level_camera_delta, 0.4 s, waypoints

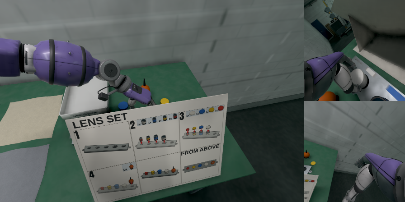R 324 46 209, 0 100 0, 21 0 98, 96, tips 15 -12 123, 21 106 124, 4 106 125, -13 107 122. L -41 468 335, 0 100 0, -100 0 7, 47, tips 13 -14 124, 24 -75 125, 7 -75 126, -10 -44 55. Base. Head 12 50. Camera 540, 0 77 64, 100 0 0

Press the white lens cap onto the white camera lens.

R500500500t500500500r500500500 L500502500500500500485t505459488i497521495m499520493r500500501 B500500500
